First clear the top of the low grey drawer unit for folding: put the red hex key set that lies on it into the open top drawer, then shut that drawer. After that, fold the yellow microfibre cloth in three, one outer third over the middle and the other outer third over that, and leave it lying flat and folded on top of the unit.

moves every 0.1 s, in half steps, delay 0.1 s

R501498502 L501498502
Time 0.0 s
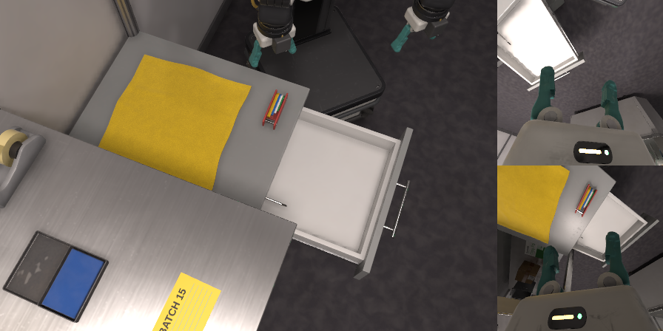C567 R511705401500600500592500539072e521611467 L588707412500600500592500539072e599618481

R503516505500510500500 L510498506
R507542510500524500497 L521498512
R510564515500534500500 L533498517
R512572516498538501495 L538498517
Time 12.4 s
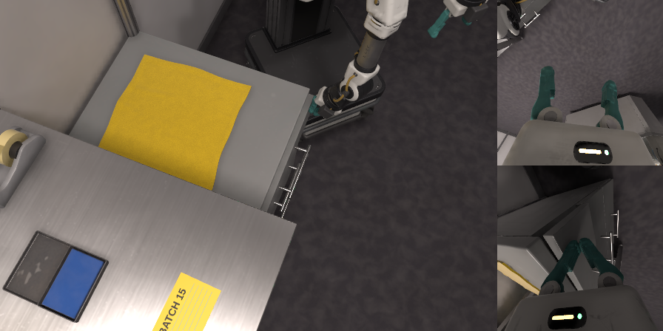C567 R543786413461591516584542466000e565663426 L609707421500600500592500539072e605615489

R499498503
R493500504
R489500505
R486500507
R486498507
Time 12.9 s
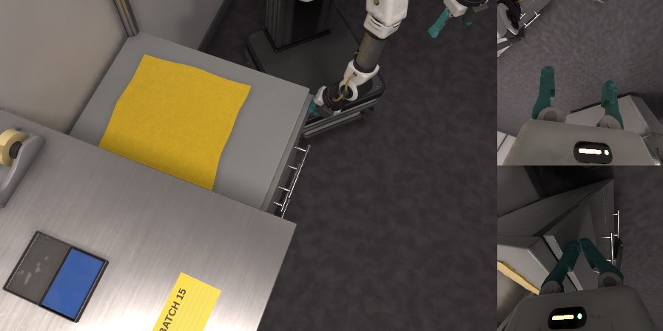C567 R542786413461591516584542466000e565663426 L609707421500600500592500539072e605615489

R487498506
R487498506
R487498506
R487498506
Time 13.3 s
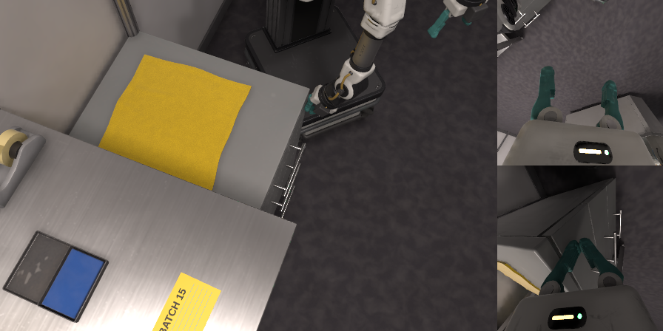C567 R540786414461591516584542466000e565663426 L609707421500600500592500539072e605615489

R486498507
R498498501500500500500
hold
hold
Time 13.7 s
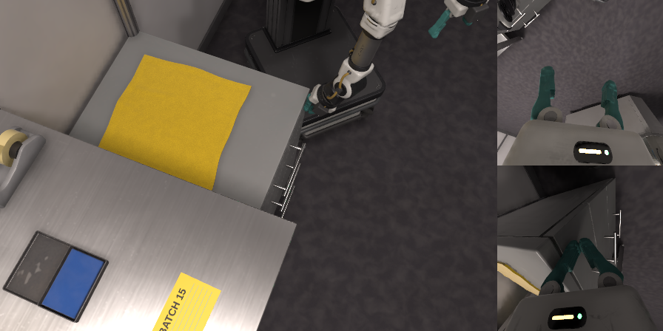C567 R539786414461591515584542466000e564663426 L609707421500600500592500539072e605615489

hold
hold
hold
R513464496499500498500
R524430490497500495500
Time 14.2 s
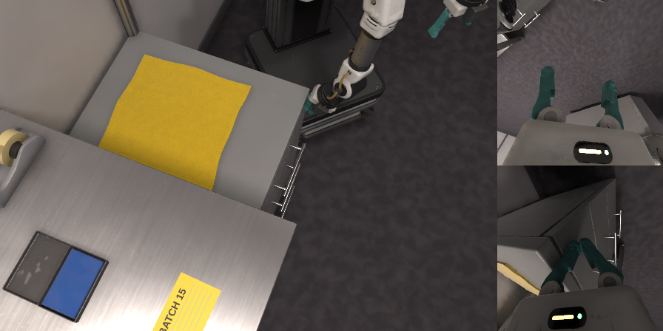C567 R539786414461591516584542466000e564663426 L609707421500600500592500539072e605615489

R524400490495500489500
R505392497496498487510
R479394506494498483507
R453410512493498481510
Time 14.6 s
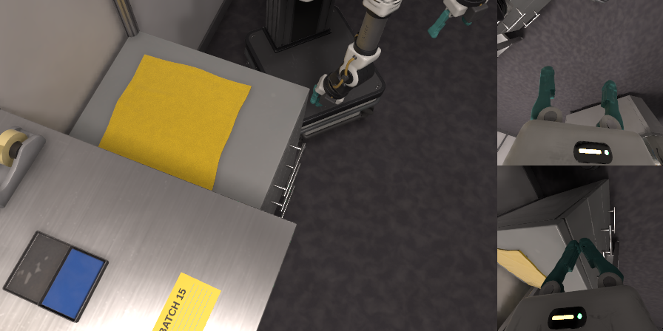C567 R543770413467593513587536465000e560647430 L609707421500600500592500539072e605615489

R424442518492498479500
R403474521492498479517
R390494526493498481500
R390500526493498481506
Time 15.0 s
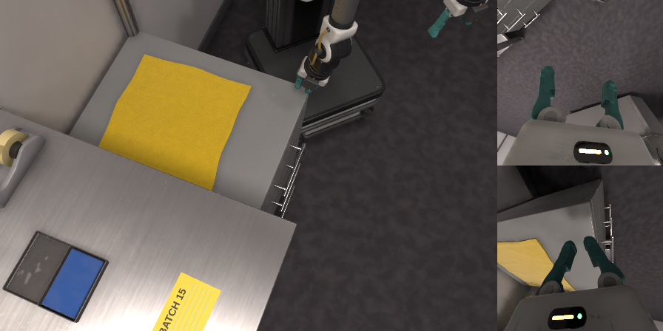C567 R530758415479597508591522465017e545632433 L609707421500600500592500539072e605615489

R389500528493498481500
R391500527493498481507
R389500528494498483500
R396500525494498483500
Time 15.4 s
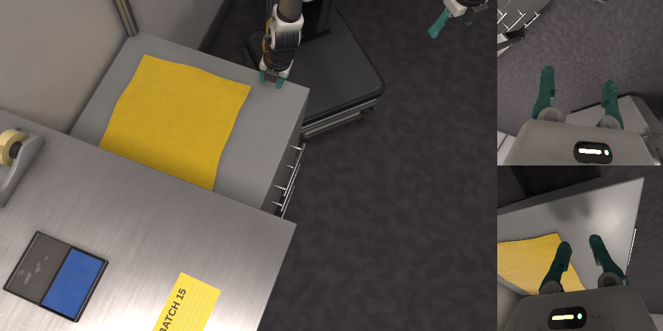C567 R510759420491600503594509466030e521630430 L609707421500600500592500539072e605615489

R428500518
hold
R495498503
hold
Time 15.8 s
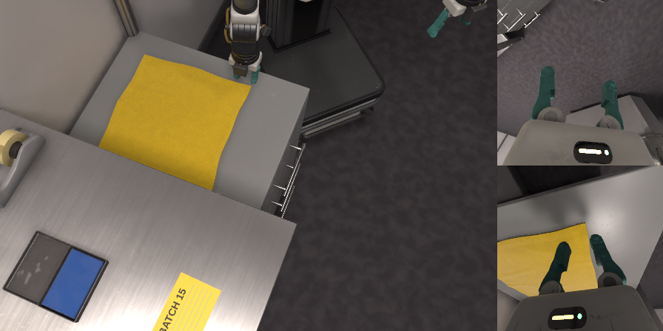C567 R496759423499600500594501467030e501630435 L608707421500600500592500539072e605615488

hold
R495514503499502498500
R487542504499504498500
R484558504500506500500
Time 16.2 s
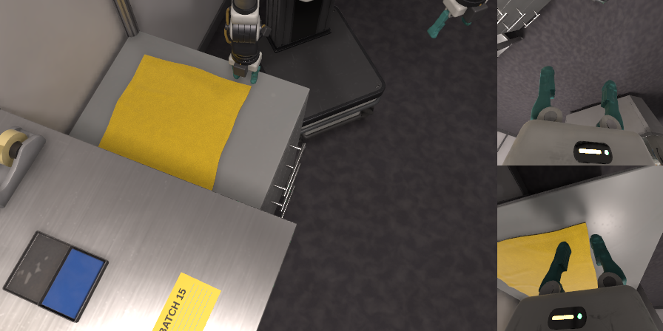C567 R495760423499600500594501467030e501630434 L609707421500600500592500539072e605615488

R490552503
R496534502
R501518502
R501508502
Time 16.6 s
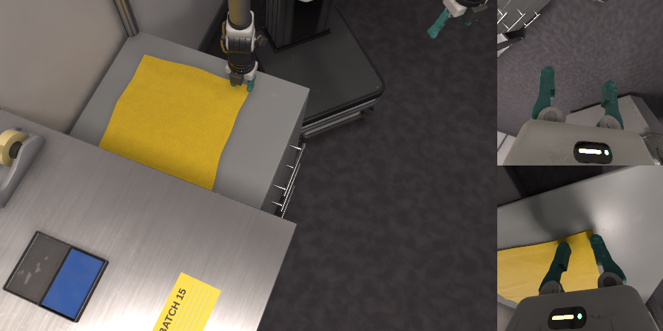C567 R493769423500600501593501464030e498639427 L609707421500600500592500539072e605615489

R501504502
R499502503500500500490
R497502504500500500490
R496502504498500501490
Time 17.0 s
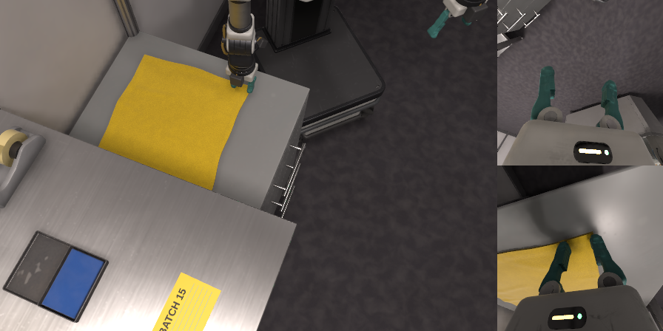C567 R493771423499600501593501464030e498641426 L609707421500600500592500539072e605615488

R495502503
R495502503
R495502503500500500490
R494502505500500500490
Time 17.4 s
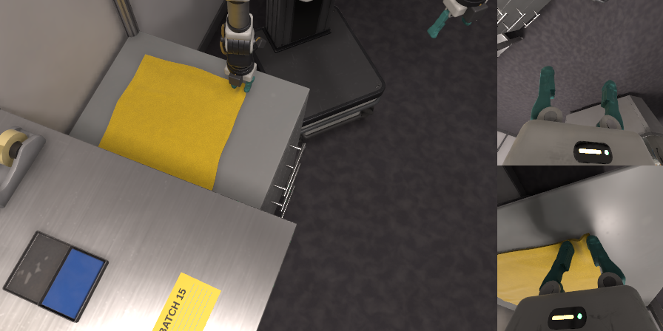C567 R492771424499600500593501464020e497641426 L609707421500600500592500539072e605615488

R494500505500500500496
R494500505500500500495
R496502504
R496502504
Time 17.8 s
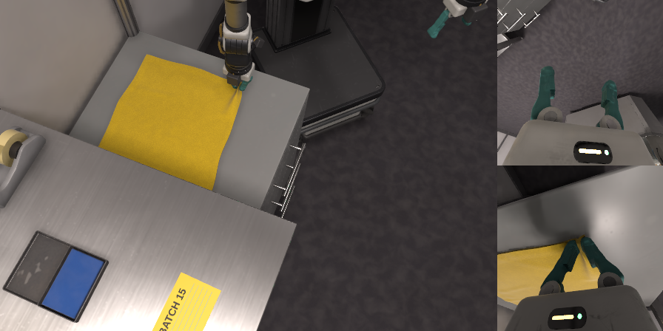C567 R491772424499600500593501464004e496642427 L609707421500600500592500539072e605615488

hold
hold
R499502503
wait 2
R487480506502514495500
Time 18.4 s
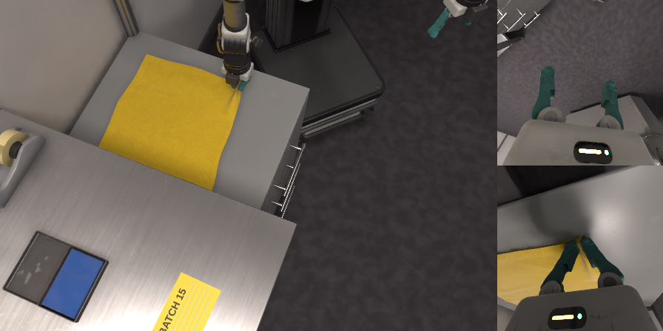C567 R490772424499600500593501464004e495642427 L609707421500600500592500539072e605615488

R479460511504528489500
R470452515502538486500
R468456516502540486500
R465464515502542486500
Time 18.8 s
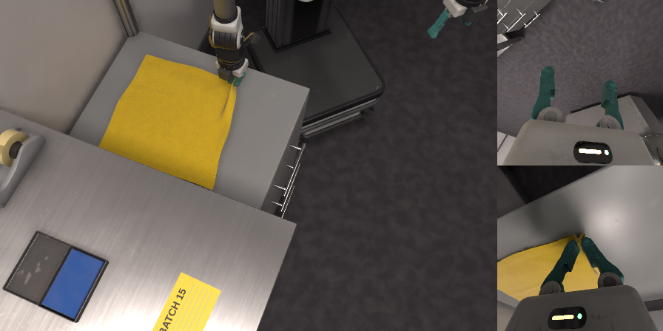C567 R487766426505600501587497451004e488637436 L609707421500600500592500539072e605615489

R465470515504540485500
R465478515503540483500
R467482514503540483500
R467488514502542486500
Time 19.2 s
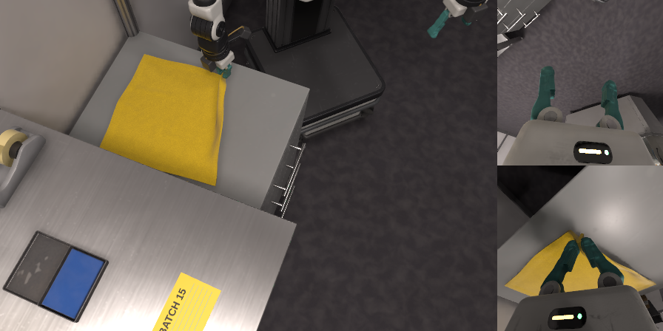C567 R480761428514599501571490430004e479634449 L609707421500600500592500539072e605615488

R468492516502540486500
R470496515502540486500
R467498514504540485500
R467502514504540485500
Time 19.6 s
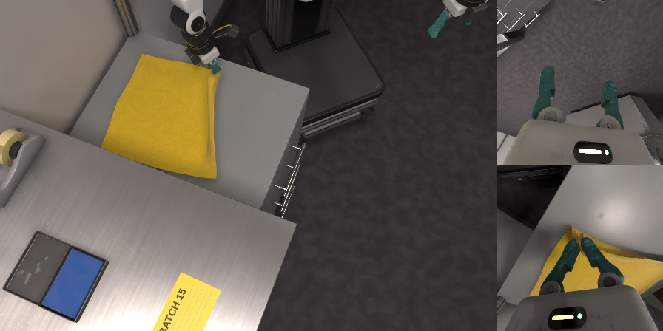C567 R474759431523597497549486414004e473636458 L609707421500600500592500539072e605615488

R468506516504540485500
R468508516503540487500
R467512514503540487500
R465518515503540487500
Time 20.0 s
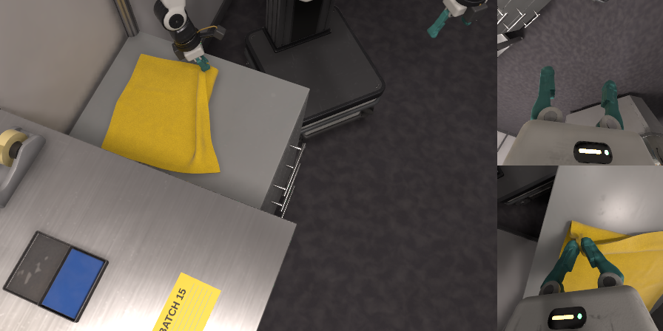C567 R468760433531595492524484404004e469639464 L609707421500600500592500539072e605615488

R467524514503538487527
R479516511501524493500
R489506505501512497537
R496496502500502500500
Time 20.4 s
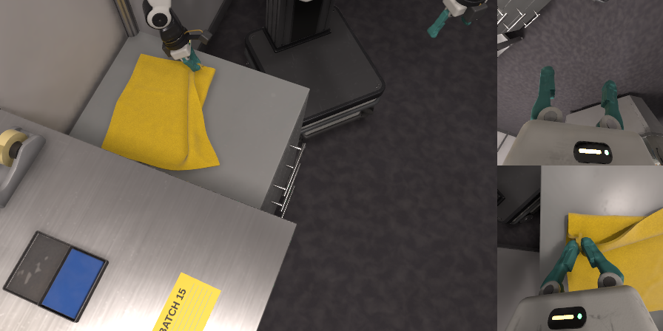C567 R462764435536592486500485401006e464645467 L609707421500600500592500539072e605615488

R498494501
R496488502
R496484504
R497486504
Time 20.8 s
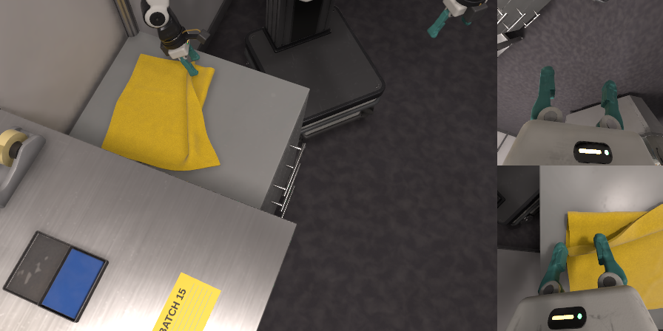C567 R461763436536592486499486401041e464644468 L609707421500600500592500539072e605615488

hold
hold
hold
R495476503
R491456504498496501500
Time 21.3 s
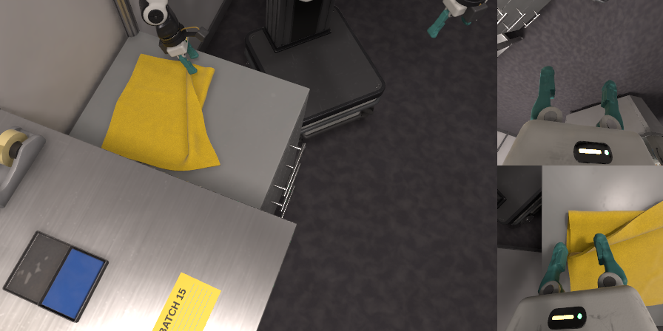C567 R460762436536592486499485401041e465643468 L609707421500600500592500539072e605615488

R487456506497484504500
R488474508496470506500e508488507
R487490506496462509500
R486494507496460509500
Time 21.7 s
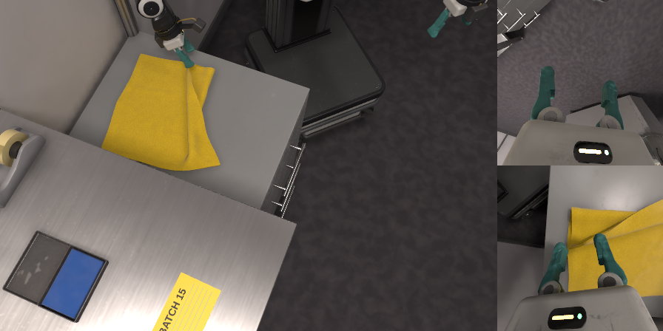C567 R458755437535593488508484402041e468639470 L609707421500600500592500539072e605615488

R486496507496458509500
R487496504496458509500
R490496498494458510500
R496498487494460510500
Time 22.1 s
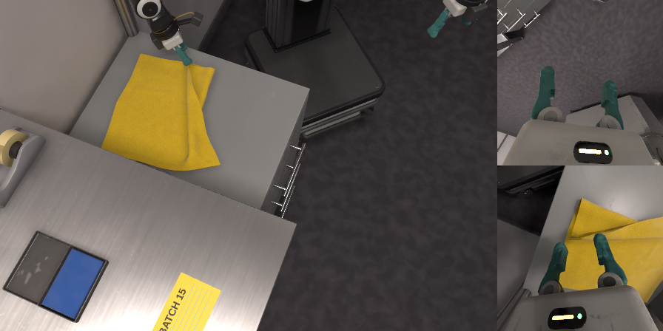C567 R455755438532594494535482408041e468639469 L609707421500600500592500539072e605615488

R505500464496460509500
R514502442496460509497
R522502427496460509500
R524504419494460510496
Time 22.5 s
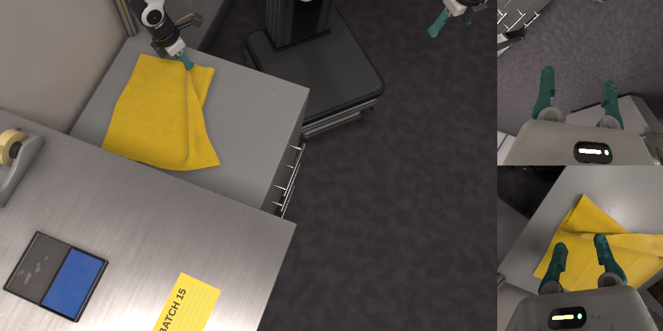C567 R456755432528596499559482421041e469639465 L609707421500600500592500539072e605615489

R525504416494458510500
R524504414494458510500e507516447
R526504413494460510500e510518448
R526504413494460510500e512520447
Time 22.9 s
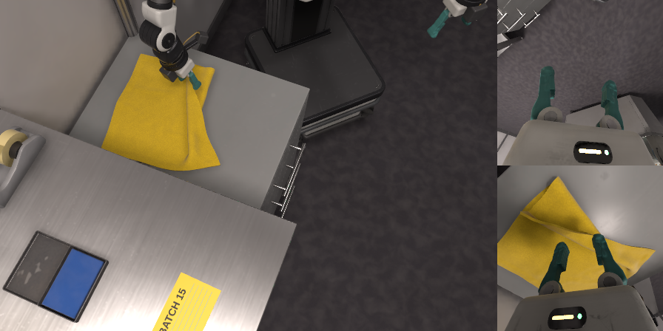C567 R460756416522598502579484441037e470641455 L609707421500600500592500539072e605615489

R526504413494460510500e515520445
R525504416494460510497e516522447
R525504416494460510500e517524449
R525504416494458510500
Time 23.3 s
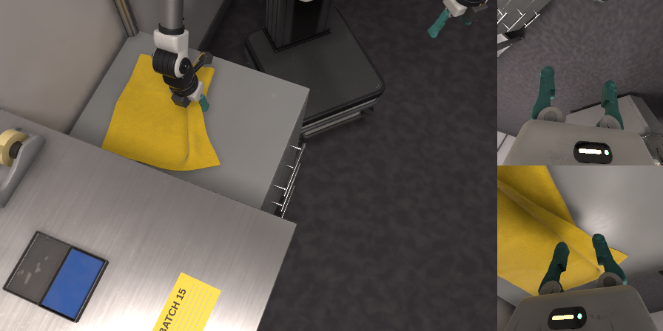C567 R465757400515599504592487464037e473645445 L609707421500600500592500539072e605615489

R524504414495460512500
R524504414494460510500
R526504413494460510500
R525502416494458510497
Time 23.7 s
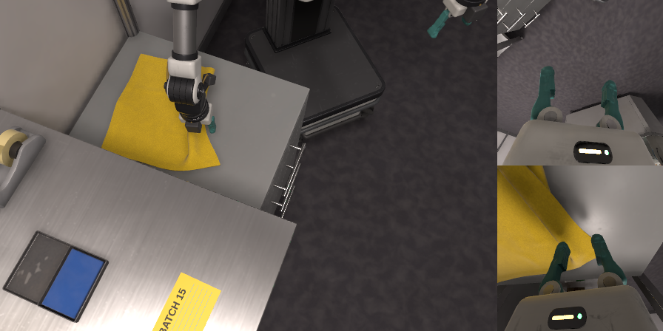C567 R470759383508600504599492490034e477650435 L609707421500600500592500539072e605615489

R527504415492458511500
R523502420494462510500
R516502447495476507500
R506498477
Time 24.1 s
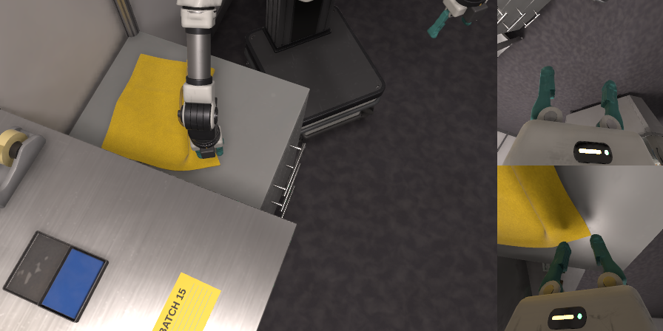C567 R474760367502600502599498517031e482657426 L609707421500600500592500539072e605615489

R499498498498498501500
R499496503
hold
R500506504498496501500
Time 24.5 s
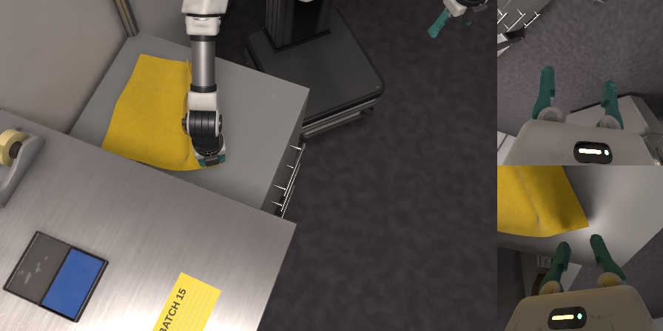C567 R475760364500600501598500522031e483659425 L609707421500600500592500539072e605615489

R498520505498486501500
R496532509500478500500
R496538509500476500500
R498538510500482500500
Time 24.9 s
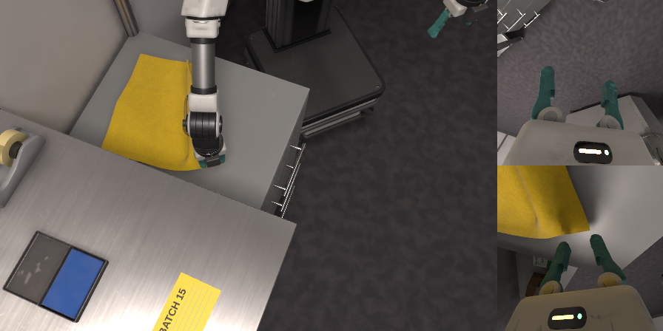C567 R475764365500600500596500529031e483661425 L609707421500600500592500539072e605615489

R499538507500490500500
R499530503
R501520502
R501508502498500501500
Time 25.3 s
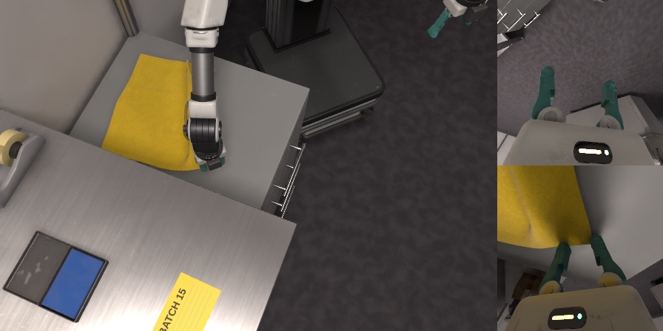C567 R474771366500600501593499537031e482667424 L609707421500600500592500539072e605615489

R501508502
R501506502500500500490
R498504501500500500490
R496502500500500500490
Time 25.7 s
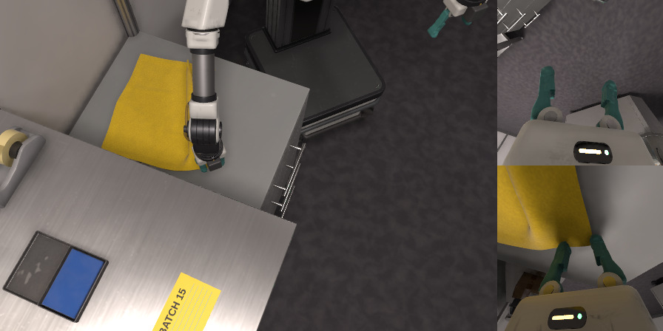C567 R474772366500600500593500537030e482667423 L609707421500600500592500539072e605615488

R496502500
R496502500500500500490
R496502500500500500490
R496502500500500500490
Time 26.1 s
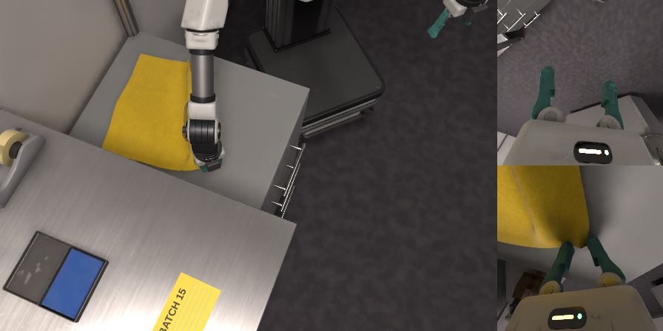C567 R473772365500600500593500537020e482667423 L609707421500600500592500539072e605615488

R496502500
R496502500500500500494
R496500500500500500495
R496500500
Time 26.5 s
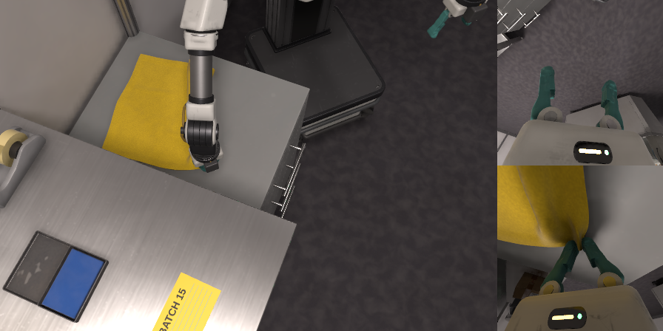C567 R472772365499600500593500537004e482668423 L609707421500600500592500539072e605615489

hold
R498502501
R500502500499500498490
hold
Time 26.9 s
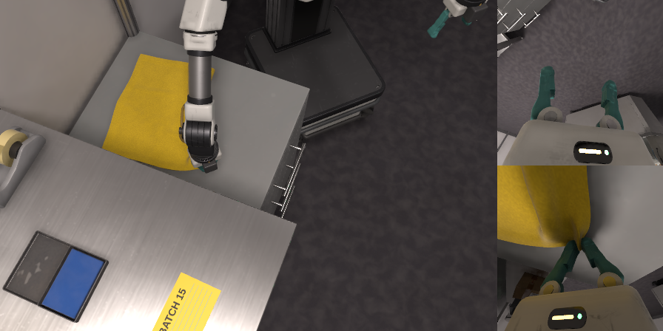C567 R471772365500600500593500537004e482669423 L609707421500600500592500539072e605615489

hold
hold
R491478513496494500500
R478454522492484497500
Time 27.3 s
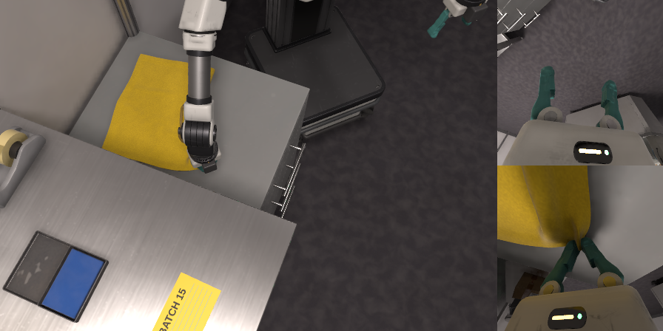C567 R471772364500600500593500538003e481669423 L609707421500600500592500539072e605615489

R461440524487476495500
R449442519485472492500
R439454512483468493500
R433466509480468492500
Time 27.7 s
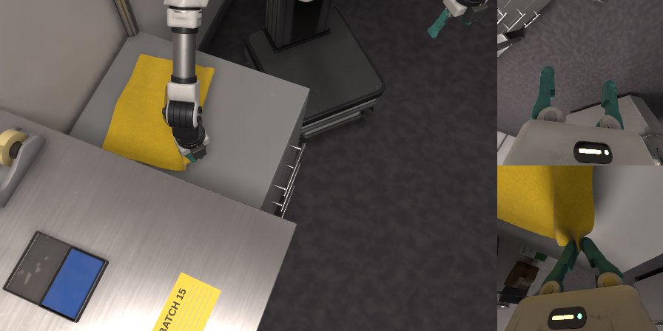C567 R464762368504600492586501551003e476661431 L609707421500600500592500539072e605615489

R434480506480466492500
R436492507480466492500
R440506510481466494500
R438514511479468495500
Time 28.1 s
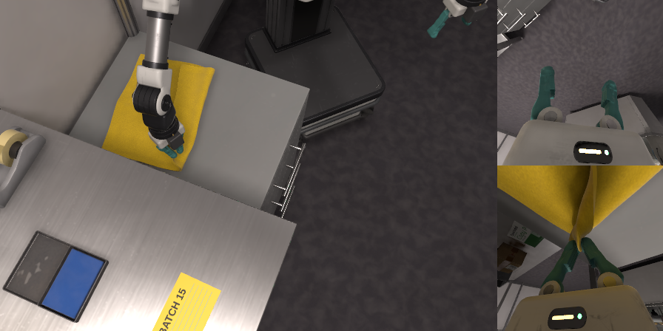C567 R451759369512598482573504569003e467664440 L609707421500600500592500539072e605615489

R443522506482472495500
R452526502487478495528
R471520501492488497500
R487506502496496500538
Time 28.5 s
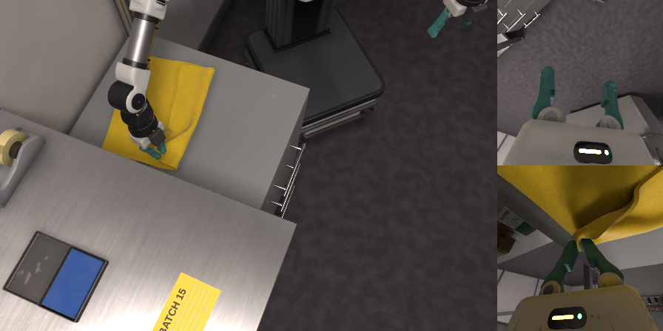C567 R441764370520595475560509580003e463675444 L609707421500600500592500539072e605615489

hold
R499492503
R497488504
R495484503
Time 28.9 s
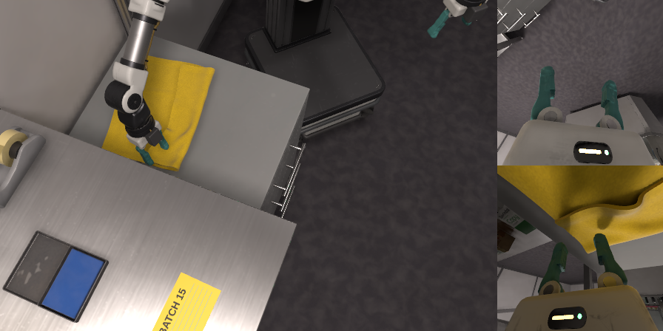C567 R440764370519595474559510580041e462677445 L609707421500600500592500539072e605615489

R496486504
hold
R501496502
hold
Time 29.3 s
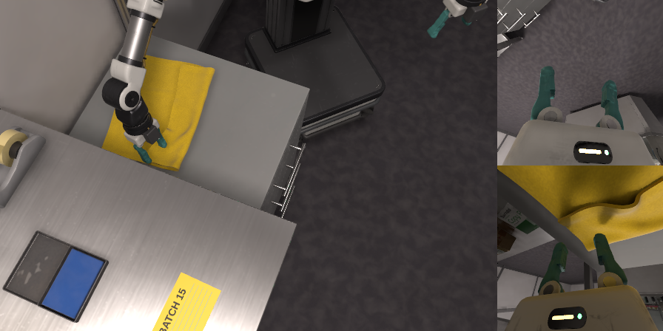C567 R439762370519595474560510580041e462676445 L609707421500600500592500539072e605615489

hold
R499498503503514501500
R495498503506530499497
R493498504508542498500
